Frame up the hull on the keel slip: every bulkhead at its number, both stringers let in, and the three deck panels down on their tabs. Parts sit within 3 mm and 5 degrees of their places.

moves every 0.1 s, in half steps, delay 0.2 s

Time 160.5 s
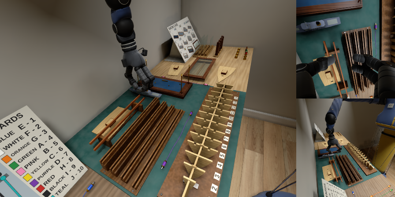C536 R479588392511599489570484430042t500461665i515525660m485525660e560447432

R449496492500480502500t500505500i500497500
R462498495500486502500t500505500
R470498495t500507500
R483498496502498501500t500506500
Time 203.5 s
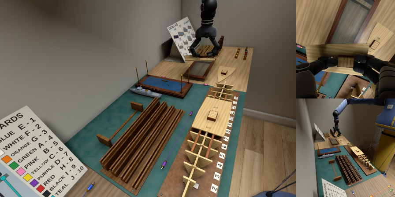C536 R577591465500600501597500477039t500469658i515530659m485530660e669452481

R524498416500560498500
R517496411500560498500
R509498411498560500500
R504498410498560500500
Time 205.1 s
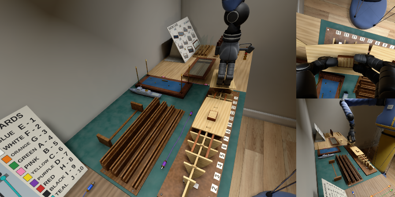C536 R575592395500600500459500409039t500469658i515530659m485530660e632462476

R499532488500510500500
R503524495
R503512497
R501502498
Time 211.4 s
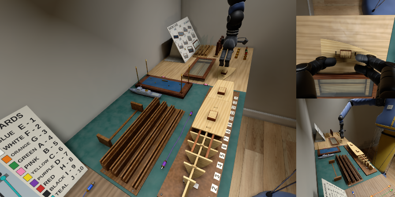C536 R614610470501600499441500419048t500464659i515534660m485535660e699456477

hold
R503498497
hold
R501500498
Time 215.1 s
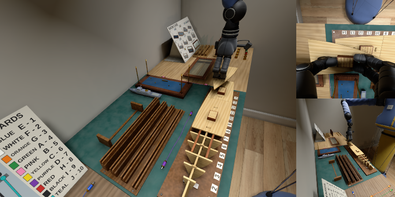C536 R577591405500600500443500418039t500468659i515529660m485529660e645460479

R436498384e362516450
R434498385
R436496384500498500500
R438496384e375516428
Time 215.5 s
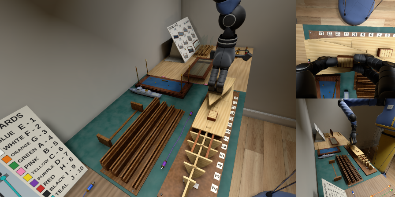C536 R564591381500600500444500417039t500468659i515529660m485529660e613464470

R438496384498498500500e384514422
R438496384e393516419
R438498384500498502500e395518411
R436496384500498502500e400514405
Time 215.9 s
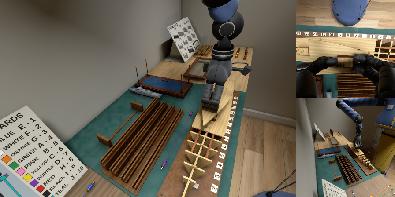C536 R550591356501600500445500417039t500468659i515529660m485529660e585467453

R439496387e414514410
R443496397498498500500e419492409
R448498406e424470410
R455500419e439478420
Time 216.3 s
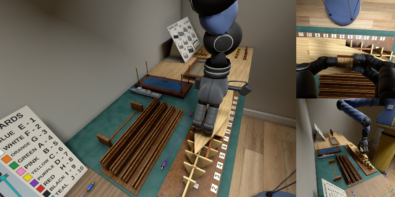C536 R537591333501600500446500416039t500468659i515529660m485529660e562470433

R462508431
R473518451
R484532471
R494536485500498502500
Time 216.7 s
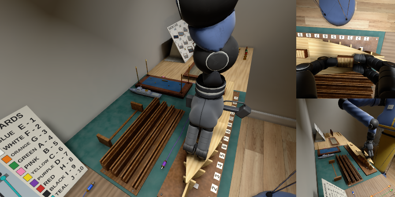C536 R528593316501600500446500416039t500468659i515529660m485529660e549467415

R499532494
R501518496
R501508498
hold
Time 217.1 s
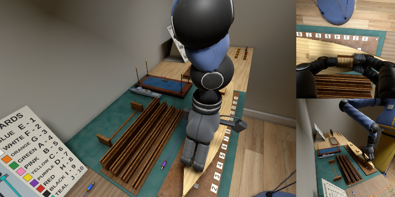C536 R526600314500600500447500415039t500468659i515529660m485529660e547472410

hold
hold
R500502500500502500500
R500508500
R500510500502502500500
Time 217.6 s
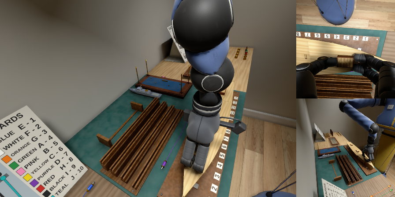C536 R526601314500600500447500415039t500468659i515529660m485529660e547474411

R501506498
R501504498
R501504498
hold
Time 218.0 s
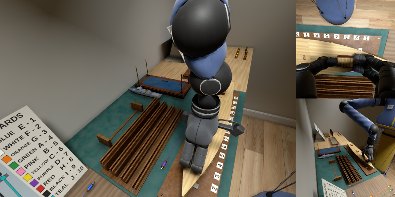C536 R526603314500600500446500416039t500468659i515529660m485529660e547475410

hold
Rt500507497i500494498m500494498
Rt500502499i500498499m500498499
R501500498t500499500i500501500m500501500
Rt500498500i500502500m500502500
Rt500497500i500503500m500503500
Rt500497500i500503500m500503500
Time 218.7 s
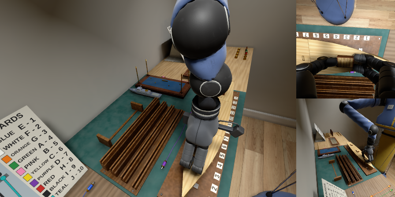C536 R526603314500600500446500416042t500466659i515531660m485531660e547475410

Ri500503500m500503500
Rt500498501i500503501
Rt500498501m500502501
Rt500498501i500502501m500502501
Rt500498501i500502501
Rt500498501
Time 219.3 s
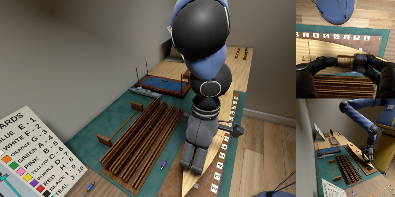C536 R526603314500600500446500416047t500464659i515533660m485534660e547475410

Rt500498501
hold
Rt500498501
hold
R501494498
R501476498e500482506
R502454500e499466511
R507434502t500501499m500499500e500452516
R517428510t500502499e498422517
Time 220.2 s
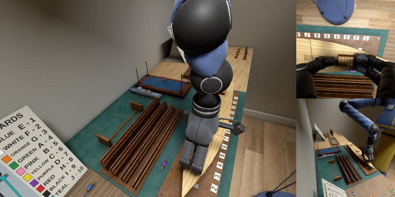C536 R526600314500600500446500416050t500462660i515535660m485535660e547474410

R532424519e501406522
R541426525e515428535
R544434528e523448544
R538440528
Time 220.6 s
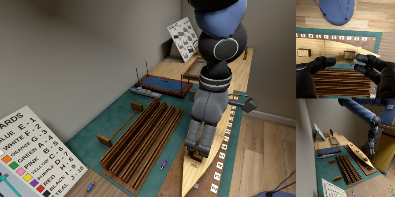C536 R530585318499600500446500416049t500464659i515535660m485534660e546459413

R533448523
R527452518m500501500
R524464515e516466523
R519474512e512462516
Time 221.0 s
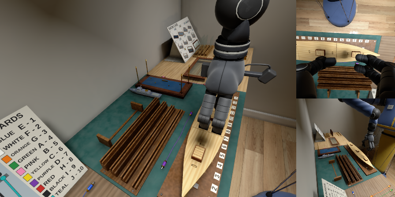C536 R538572324499600500446500416048t500464659i515535660m485534660e552447422

R510484506e505470505
hold
hold
hold
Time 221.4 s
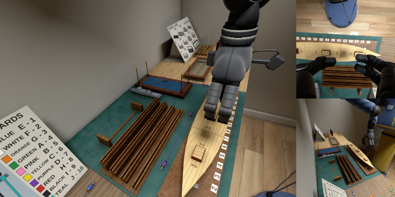C536 R541569326500600500446500416049t500464659i515535660m485535660e553442423

hold
hold
hold
hold
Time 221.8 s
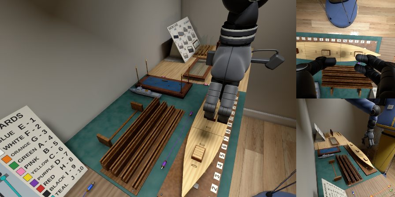C536 R541569326500600500446500416049t500464659i515535660m485535660e553441423

hold
hold
hold
hold
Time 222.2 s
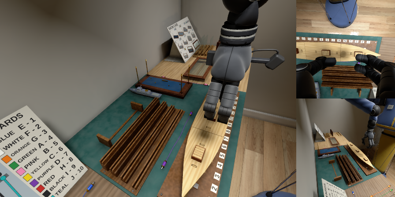C536 R541569326500600500446500416049t500464659i515535660m485535660e553441423

done
